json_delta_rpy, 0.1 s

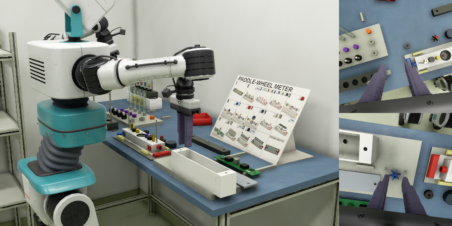R 378 -225 84, 0 0 -100, 4 100 0, 30. L 373 263 250, 33 -6 -94, -18 -98 0, 44. Base. Camera -457 -1385 550, 54 81 -24, 83 -55 -1

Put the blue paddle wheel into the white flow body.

{"right": {"position": {"x": 0.6, "y": -0.8, "z": -5.0}}}
